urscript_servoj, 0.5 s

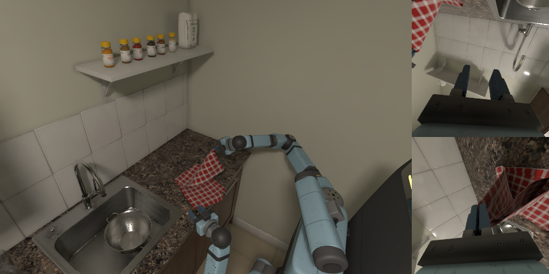R joints 102 49 -81 110 55 -87 -21, 659 -277 1178, 77 -14 -62, -61 12 -79, 3. L joints 36 11 -25 136 9 -84 20, 535 126 1115, 92 -34 -17, 35 94 0, 40. Torso joints 200. Camera 200 655 1921, 42 -72 -54, -84 -53 6
servoj([1.7816, 0.8525, -1.4080, 1.9122, 0.9593, -1.5097, -0.3700]) # right
rq_move(248) # right
servoj([0.6210, 0.1867, -0.4291, 2.3818, 0.1498, -1.4688, 0.3516]) # left
rq_move(145) # left
set_torso([0.200])

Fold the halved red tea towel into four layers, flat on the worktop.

servoj([1.8132, 0.8361, -1.3798, 1.8550, 0.9494, -1.4916, -0.4285]) # right
rq_move(254) # right
servoj([0.6224, 0.1862, -0.4289, 2.3820, 0.1502, -1.4701, 0.3515]) # left
